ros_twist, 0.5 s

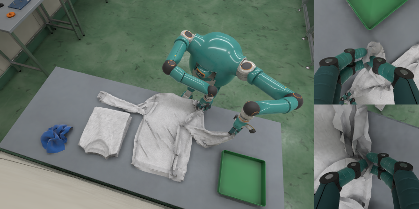R 346 127 60, 0 0 -100, -63 78 0, 0, tips 0 -6 143, 12 7 146, -12 8 146. L 479 361 229, 17 8 -98, 93 -34 13, 0, tips 0 6 143, 12 -8 145, -12 -7 145. Base. Camera 1025 198 1218, -38 -27 -88, -59 81 1

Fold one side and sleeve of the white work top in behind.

right_twist: {linear: {x: -0.005, y: -0.048, z: 0.035}, angular: {x: 0.00, y: 0.01, z: 0.06}}
right_gripper: {position: 0.000}
right_thumb: {thumb_x: 0.000, thumb_y: 0.002, thumb_z: -0.001}
right_index: {index_x: 0.000, index_y: 0.000, index_z: 0.000}
right_middle: {middle_x: 0.000, middle_y: -0.002, middle_z: -0.001}
left_twist: {linear: {x: 0.106, y: -0.078, z: 0.108}, angular: {x: -0.11, y: -0.22, z: 0.55}}
left_gripper: {position: 0.000}
left_thumb: {thumb_x: 0.000, thumb_y: -0.002, thumb_z: -0.001}
left_index: {index_x: 0.000, index_y: 0.000, index_z: 0.000}
left_middle: {middle_x: 0.000, middle_y: 0.000, middle_z: 0.000}
cmd_vel: {linear: {x: 0.000, y: 0.000}, angular: {z: 0.000}}
